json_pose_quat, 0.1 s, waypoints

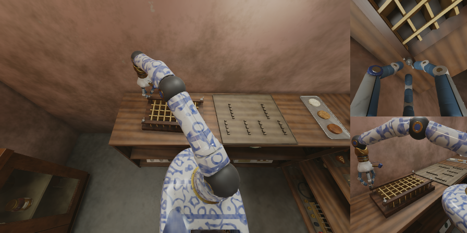R 594 338 110, 0 0 -100, -33 94 0, 27, tips 0 -21 146, 19 11 147, -18 11 147. Base. Head 0 57. Camera 10 151 729, 54 0 -84, 0 -100 0
{"arm": {"position": [0.594, 0.338, 0.110], "rotation": [0.000, 0.169, -0.986, -0.001], "gripper": 0.027, "thumb": [0.000, -0.021, 0.146], "index": [0.019, 0.011, 0.147], "middle": [-0.018, 0.011, 0.147]}, "base": [0.000, 0.000, 0.000], "head": [0.002, 0.999]}

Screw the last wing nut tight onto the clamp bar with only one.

{"arm": {"position": [0.592, 0.340, 0.096], "rotation": [0.000, 0.313, -0.950, -0.001], "gripper": 0.026, "middle": [-0.019, 0.010, 0.147]}, "head": [0.003, 0.999]}
